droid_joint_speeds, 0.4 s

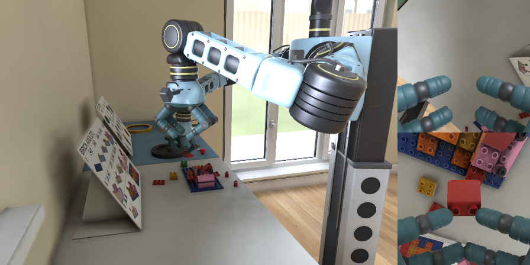R joints 77 30 -95 90 -103 74 113, 499 -87 127, 7 6 -100, -63 77 0, 20, tips 19 -17 109, 19 18 109, -19 7 104, -19 -7 104. L joints 63 71 -46 112 -92 110 18, 422 340 318, 0 1 -100, 94 -34 0, 22, tips 19 19 109, 19 -19 109, -19 -19 109, -19 19 109. Torso joints 711. Base. Camera 337 970 511, 9 -96 -27, -100 -8 -1

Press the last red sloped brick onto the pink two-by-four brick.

[-0.05, 0.11, 0.00, 0.26, -0.15, 0.05, 0.83, 0.96, 0.000, 0.000, 0.000, 0.000, 0.000, 0.000, 0.000, 0.000, 0.000, 0.000, 0.000, 0.000, 0.00, 0.00, 0.00, 0.00, 0.00, 0.00, 0.00, 0.80, 0.000, 0.000, 0.000, 0.000, 0.000, 0.000, 0.000, 0.000, 0.000, 0.000, 0.000, 0.000, 0.000, 0.000, 0.000, 0.000]
